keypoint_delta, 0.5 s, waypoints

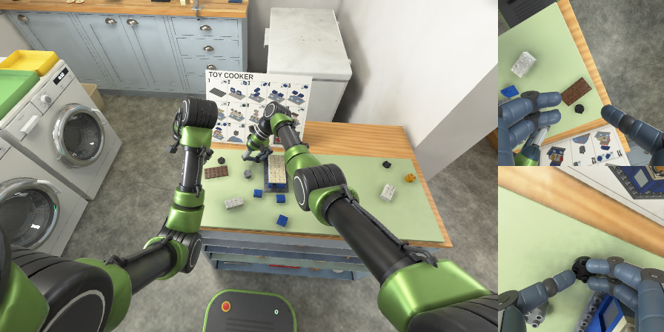R 34 773 558, 0 100 0, 91 0 41, 12, tips 0 -15 130, 12 14 131, -12 14 131. L -179 607 454, 0 100 0, -82 0 57, 44, tips 0 31 129, 12 -30 130, -12 -30 131. Base. Camera 793, 0 83 56, 100 0 0

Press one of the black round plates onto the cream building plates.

R500501500511500505489500495t500503498i500496498m500497498 L500500500496500503503500498t500500500i500500500m500500500 B500500500
